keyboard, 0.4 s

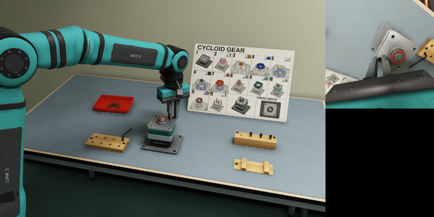R 35 639 1078, 0 100 0, -90 0 -44, 14. Camera 749, 0 49 87, 100 1 0

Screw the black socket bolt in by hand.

> q46
